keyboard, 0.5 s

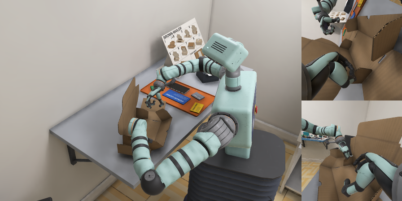R 30 970 1273, 17 74 -65, -87 -20 -46, 30, tips 12 10 91, 13 69 91, 5 37 62. L -85 1037 1122, -33 94 11, -15 6 -99, 0, tips 12 -36 89, 16 -42 91, 6 -38 52. Base. Camera 1098, 0 59 81, 100 0 0

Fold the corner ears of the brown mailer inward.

R> d14 f4 w6 k15 e13 l4
